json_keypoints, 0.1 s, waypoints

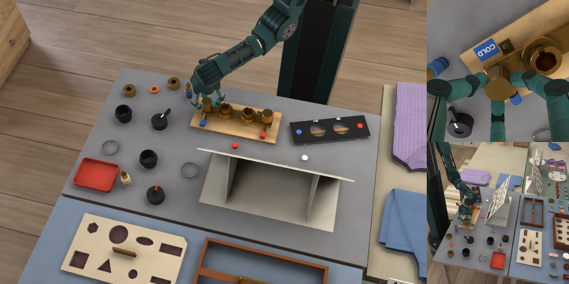R 382 -234 72, 0 -1 -100, 76 65 -1, 30, tips 0 -23 152, 22 13 152, -19 11 152. Base. Camera 1197 227 1321, -46 -25 -85, -43 90 -3
{"arm": {"points": [381.7, -232.4, 192.1, 362.9, -250.4, 72.3, 401.2, -218.0, 71.9], "thumb": [0.0, -23.2, 152.4], "index": [21.8, 12.6, 152.1], "middle": [-18.9, 10.9, 152.2]}, "base": [0.0, 0.0, 0.000]}

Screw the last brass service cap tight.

{"arm": {"points": [381.4, -231.5, 192.7, 362.2, -249.8, 72.9, 401.4, -216.7, 72.5], "thumb": [0.0, -23.6, 152.0], "index": [22.0, 12.4, 152.3], "middle": [-19.2, 10.8, 152.5]}, "base": [-0.1, 0.0, 0.000]}
